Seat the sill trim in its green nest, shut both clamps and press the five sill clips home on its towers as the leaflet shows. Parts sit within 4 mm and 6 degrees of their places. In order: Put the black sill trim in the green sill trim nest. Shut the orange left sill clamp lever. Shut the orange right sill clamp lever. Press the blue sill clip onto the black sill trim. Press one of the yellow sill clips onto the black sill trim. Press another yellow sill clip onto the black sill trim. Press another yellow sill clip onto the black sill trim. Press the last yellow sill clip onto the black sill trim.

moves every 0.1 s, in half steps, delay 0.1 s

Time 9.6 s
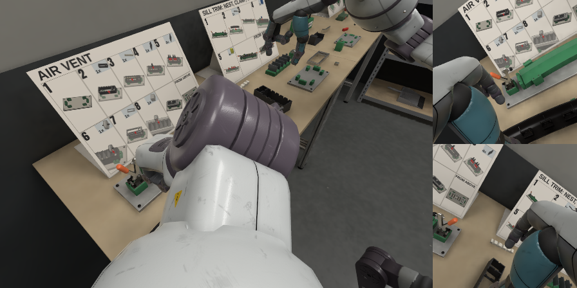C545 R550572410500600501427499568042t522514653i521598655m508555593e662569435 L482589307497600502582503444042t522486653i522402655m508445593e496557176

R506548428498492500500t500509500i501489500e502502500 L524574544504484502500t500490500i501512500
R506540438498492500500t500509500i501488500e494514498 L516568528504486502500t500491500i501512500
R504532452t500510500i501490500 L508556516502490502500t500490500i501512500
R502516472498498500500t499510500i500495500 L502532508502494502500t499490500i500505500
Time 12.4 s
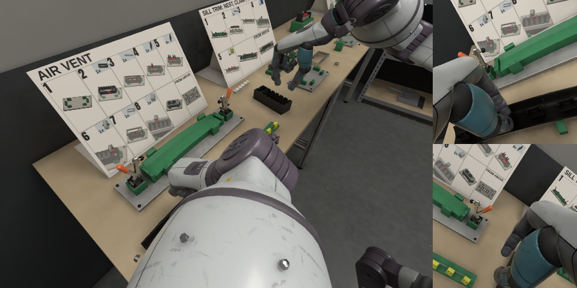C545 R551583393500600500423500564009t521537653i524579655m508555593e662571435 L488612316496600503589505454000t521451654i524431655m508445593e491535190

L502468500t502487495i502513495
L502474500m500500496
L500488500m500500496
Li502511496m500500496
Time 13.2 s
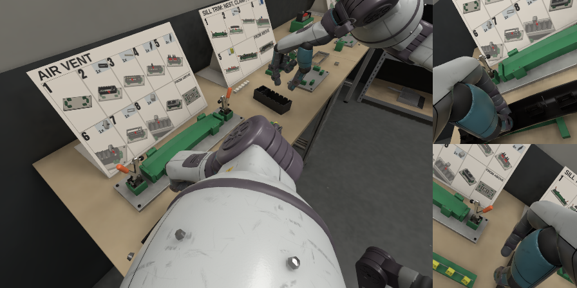C545 R551583393500600500423500564009t521537653i524579655m508555593e662571435 L488607316496600503589505455000t521449652i525433654m508446584e491534189

L522486554
L528484574496502502500
L527482588496502502500m500499498e495410624
L519480596498502502500
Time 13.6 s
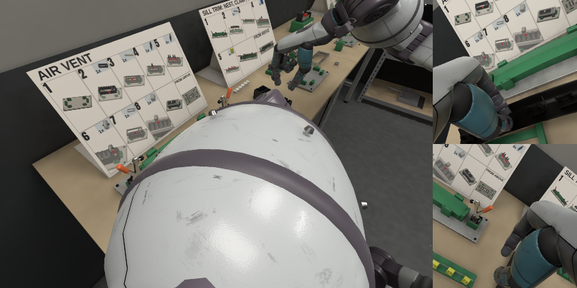C545 R551583393500600500423500564009t521537653i524579655m508555593e662571435 L493604328494600501588506454000t521449653i525433654m509446580e490517205

L505484598498502502500
L491488596498502504500
L473494592498500504500
L457498586498500504500
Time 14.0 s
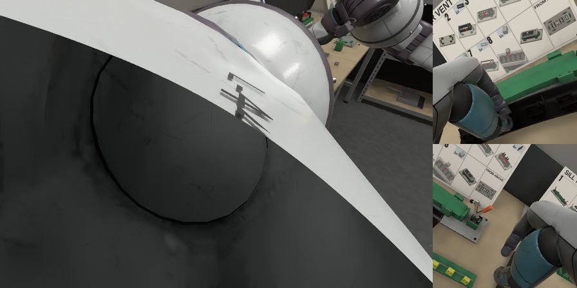C545 R551583393500600500423500564009t521537653i524579655m508555593e662571435 L493601349492600498588506453000t521449653i525433654m509445579e490503232

L448502572498502502500e486518560
L448506554498502502500e474540536
L454510536e480534522
L464508524502500504500
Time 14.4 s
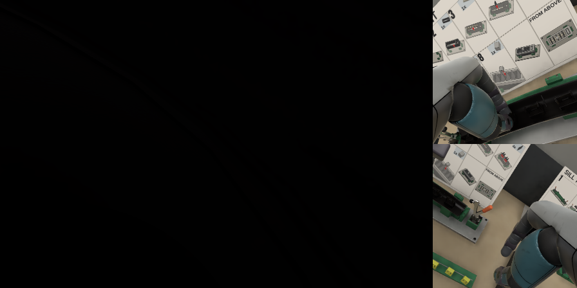C545 R551583393500600500423500564009t521537653i524579655m508555593e662571435 L483602363491599495588506452000t521449652i525433654m509445579e488505247

L480504512
L492500504
hold
hold
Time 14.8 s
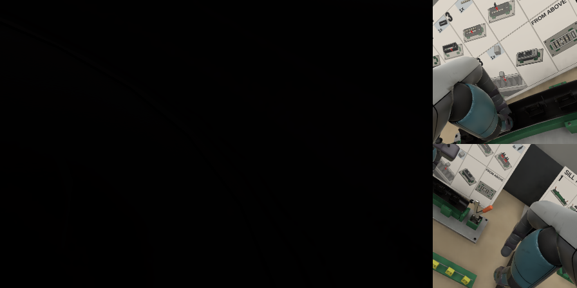C545 R551583393500600500423500564009t521537653i524579655m508555593e662571435 L479603366489599496587508452000t521449652i525433654m509445579e487507250

hold
hold
R500500500 L500506500498500502500e496508504
L500510500498498502500e490518506
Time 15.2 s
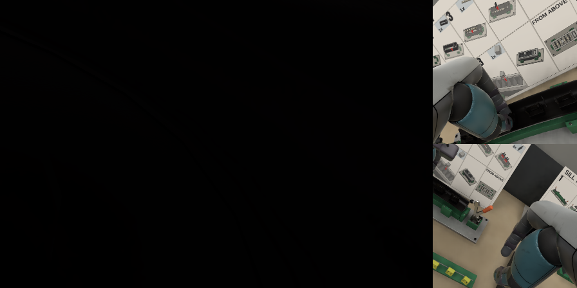C545 R551583393500600500423500564009t521537653i524579655m508555593e662571435 L479603366489599496587508452000t521449652i525433654m509445579e487507249

L498516500498498502500e488524506
L498514500e488524502
L500518498e490520502
L500514500t502491497i501508497
